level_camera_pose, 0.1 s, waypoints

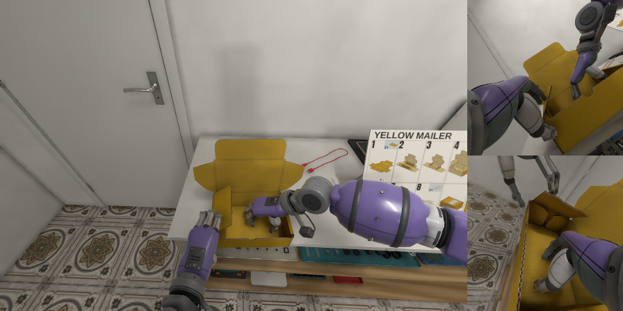R 88 537 271, -1 100 -3, -92 0 39, 48, tips 15 14 124, 21 74 125, 4 80 124, -12 83 122. L -47 465 215, 11 74 67, -12 67 -73, 62, tips 15 -8 124, 20 -86 125, 4 -85 125, -12 -86 122. Base. Camera 1314, 0 66 75, 100 0 0
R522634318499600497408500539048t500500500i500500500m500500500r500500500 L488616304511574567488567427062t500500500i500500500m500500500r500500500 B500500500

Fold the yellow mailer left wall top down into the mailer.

R522637317499600496408501539049t500502500i500506501m500500501 L489617304512574566488567427061i501500500
